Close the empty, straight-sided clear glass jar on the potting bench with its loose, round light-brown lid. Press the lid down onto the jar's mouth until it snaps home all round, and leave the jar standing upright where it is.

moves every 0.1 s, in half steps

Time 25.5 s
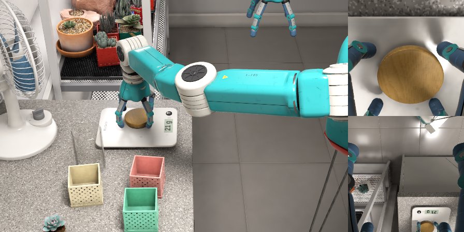C538 R557686597500600500427500431126t500427623i572500623m500572623r428500623e617653630 L464743576496600503573501569090t500553623i551500623m500449623r449500623e506681514

Lt500498500i495500500m500505500r505500500
Lt500497500i495500500m500505500r505500500
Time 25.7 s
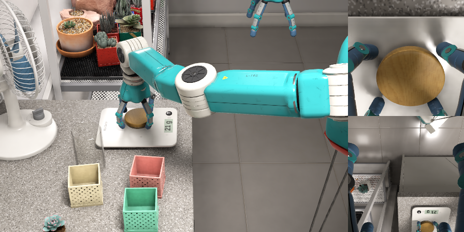C538 R557686597500600500427500431126t500427623i572500623m500572623r428500623e617653630 L464744576496600503573501569086t500552623i548500623m500452623r452500623e506681514

Lt500496500i495500500m500505500r505500500
Lt500496500i495500500m500505500r505500500
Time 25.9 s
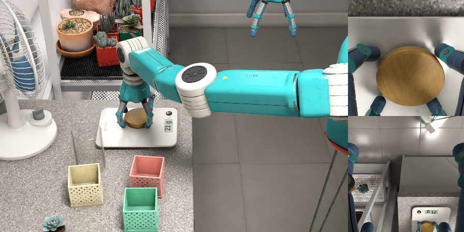C538 R557686597500600500427500431126t500427623i572500623m500572623r428500623e617653630 L464744576496600503573501569081t500549623i545500623m500455623r455500623e506681514

Lt500496500i495500500m500505500r505500500
Lt500496500i495500500m500505500r505500500
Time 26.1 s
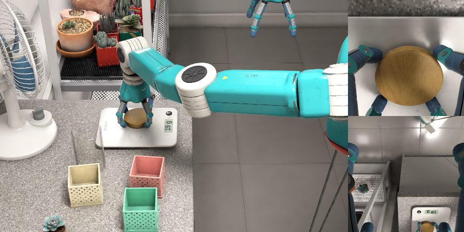C538 R557686597500600500427500431126t500427623i572500623m500572623r428500623e617653630 L464744576496600503573501569078t500548623i543500623m500457623r456500623e506681514

Lt500495500i495500500m500505500r505500500
Lt500500501i500500501m500505500r500500501
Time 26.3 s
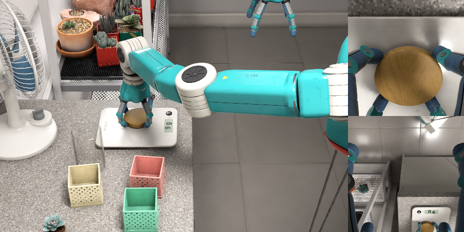C538 R557686597500600500427500431126t500427623i572500623m500572623r428500623e617653630 L464744576496600503573501569073t500546623i542500623m500460623r457500623e506681514

Lt500501500m500505500
Lt500493500i491500499m500508499r509500499
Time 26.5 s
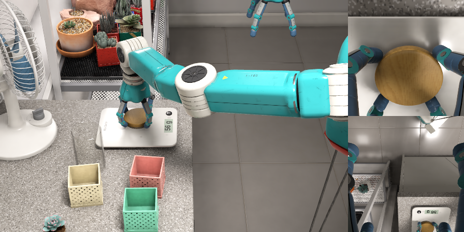C538 R557686597500600500427500431126t500427623i572500623m500572623r428500623e617653630 L464744576496600503573501569073t500548623i543500624m500461623r457500624e506681514

Lt500478496i471500492m500525493r529500492
Lt500466490i457500481m500540482r543500481
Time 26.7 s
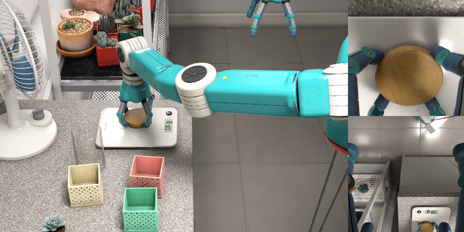C538 R557686597500600500427500431126t500427623i572500623m500572623r428500623e617653630 L464744576496600503573501569069t500545623i540500623m500463623r459500623e506681514

Lt500463487i454500477m500544477r547500477
Lr546500477
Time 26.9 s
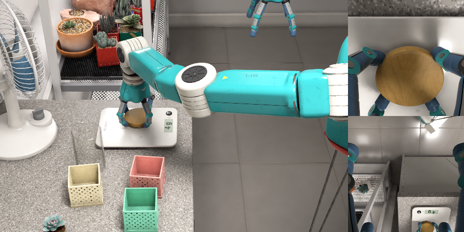C538 R557686597500600500427500431126t500427623i572500623m500572623r428500623e617653630 L464744576496600503573501569068t500545623i539500623m500464623r459500623e506681514

L502494499i456500478m500542478
L501480498
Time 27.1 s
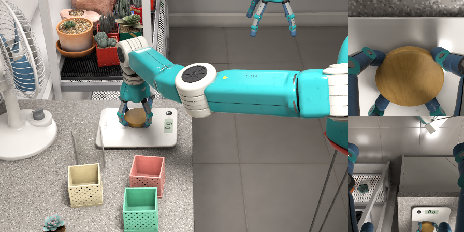C538 R557686597500600500427500431126t500427623i572500623m500572623r428500623e617653630 L464743576496600503573501569068t500545623i539500623m500464623r459500623e506681514

L503462497
L505440494
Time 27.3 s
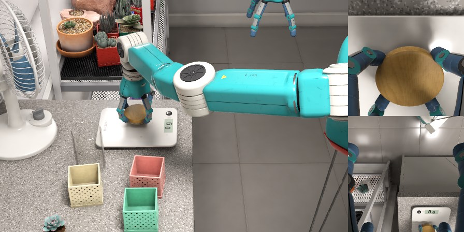C538 R557686597500600500427500431126t500427623i572500623m500572623r428500623e617653630 L464740576496600503573501569068t500545623i539500623m500464623r459500623e505680513

L506420492
L504406486
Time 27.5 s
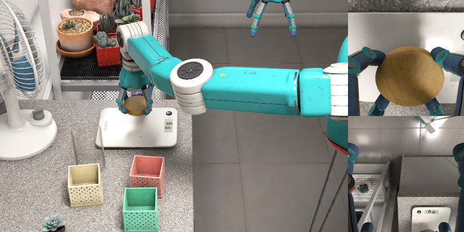C538 R557686597500600500427500431126t500427623i572500623m500572623r428500623e617653630 L465730575496600503573501569068t500545623i539500623m500464623r459500623e504676510

L502398479
L495404462498500501500
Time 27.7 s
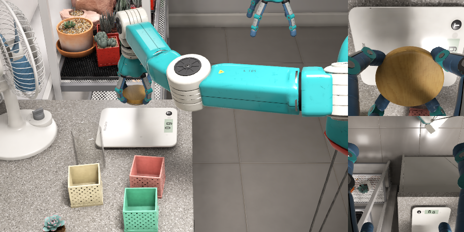C538 R557686597500600500427500431126t500427623i572500623m500572623r428500623e617653630 L465719572495600503573501569068t500545623i539500623m500464623r459500623e501671507

L487416443i457501478r546501477
L475442424i457501478r546501477
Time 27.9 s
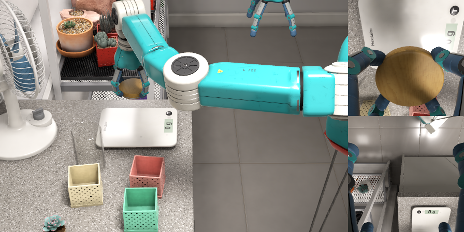C538 R557686597500600500427500431126t500427623i572500623m500572623r428500623e617653630 L463711565495600503573502569068t500545623i539500623m500464623r459500623e499667501

L463468413i457501478r546501477e488492431
L452488410i457502478r546502477
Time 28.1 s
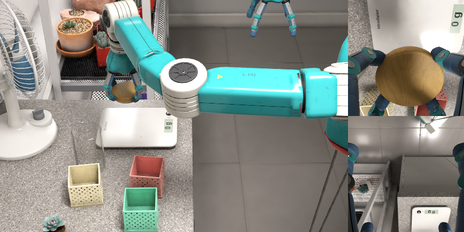C538 R557686597500600500427500431126t500427623i572500623m500572623r428500623e617653630 L459709555495600503573502569068t500545623i539500623m500464623r459500623e498666494

L441500415i457502478r546502477
L433510424i457502478r546502477
